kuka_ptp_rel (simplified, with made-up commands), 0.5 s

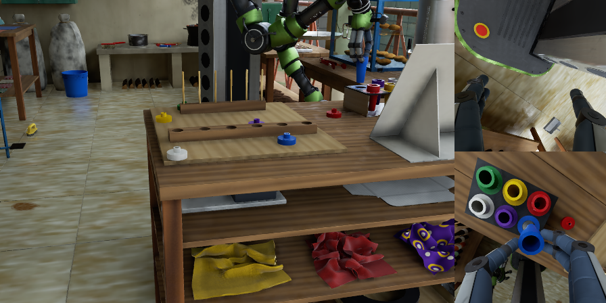R joints -27 23 104 39 -106 120, 516 66 972, 10 1 -100, 22 -97 1, 31, tips 0 -24 145, 12 24 146, -12 24 146. L joints 21 -19 60 -1 -105 -1, 37 207 525, -38 -14 -91, -86 -31 41, 126, tips 0 75 145, 12 -74 147, -12 -74 146. Torso joints 608. Base. Camera 1486 -1169 1179, -76 55 -33, 58 81 1

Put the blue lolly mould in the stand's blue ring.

R: PTP_REL {A1 -0.01, A2 0.02, A3 -0.47, A4 0.03, A5 0.13, A6 -0.08}
R: GRIP(16.5)
